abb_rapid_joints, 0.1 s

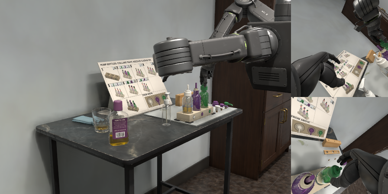R joints 129 16 -136 124 84 -75 148, 441 -128 161, 1 0 -100, 64 -76 0, 44, tips 12 11 104, 20 68 105, 6 68 105, -8 34 55, -18 33 50. L joints 75 77 -89 134 10 -16 70, 474 141 222, 48 -43 -77, -57 52 -64, 25, tips 6 -21 104, 17 -79 105, 5 -37 53, -9 -36 47, -17 -35 42. Torso joints 653. Base. Camera -310 1153 397, 65 -73 -20, -75 -66 -1
T_ROB_R: MoveAbsJ [128.8,15.7,-135.7,124.4,83.7,-74.8,148.5], vmax, fine, tool0;
T_ROB_R: g_MoveTo 44.3;
T_ROB_R: Set_thumb [12.2,11.0,104.1];
T_ROB_R: Set_index [19.9,67.8,105.0];
T_ROB_R: Set_middle [5.7,68.0,104.9];
T_ROB_R: Set_ring [-8.5,33.7,55.2];
T_ROB_R: Set_little [-17.5,33.0,49.6];
T_ROB_L: MoveAbsJ [75.1,77.2,-88.7,134.1,10.4,-16.4,70.4], vmax, fine, tool0;
T_ROB_L: g_MoveTo 24.5;
T_ROB_L: Set_thumb [5.9,-20.8,104.1];
T_ROB_L: Set_index [17.4,-78.5,104.8];
T_ROB_L: Set_middle [5.0,-37.4,52.6];
T_ROB_L: Set_ring [-8.7,-36.0,47.1];
T_ROB_L: Set_little [-17.4,-35.0,42.4];
Set_torso [652.8];
Set_base [0.0,0.0,0.0];

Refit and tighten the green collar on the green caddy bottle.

T_ROB_R: MoveAbsJ [129.1,15.5,-135.9,124.4,83.9,-74.5,148.5], vmax, fine, tool0;
T_ROB_R: g_MoveTo 36.4;
T_ROB_R: Set_thumb [12.2,17.0,104.1];
T_ROB_R: Set_index [19.9,61.8,105.0];
T_ROB_R: Set_middle [5.7,62.0,104.9];
T_ROB_R: Set_ring [-8.5,33.7,55.3];
T_ROB_R: Set_little [-17.3,33.0,49.7];
T_ROB_L: MoveAbsJ [75.2,77.2,-88.8,134.1,10.5,-16.4,70.4], vmax, fine, tool0;
T_ROB_L: g_MoveTo 24.6;
T_ROB_L: Set_thumb [6.0,-20.9,104.1];
T_ROB_L: Set_index [17.4,-78.4,104.8];
T_ROB_L: Set_middle [5.0,-37.4,52.5];
T_ROB_L: Set_ring [-9.0,-35.2,46.8];
T_ROB_L: Set_little [-17.9,-35.0,42.4];
Set_base [0.0,-0.1,0.0];
